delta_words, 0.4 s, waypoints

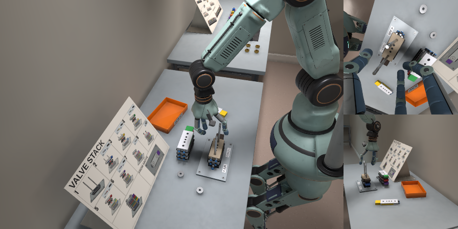R 89 716 670, 9 100 -2, -94 9 32, 52, tips 0 -75 146, 11 7 146, -11 7 147. Base. Camera 887, -4 68 73, 100 6 0

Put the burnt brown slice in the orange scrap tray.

R right 19 down 60 near 6 tipnear 1 tipright 1 open 1t500500500i500501500m501501500
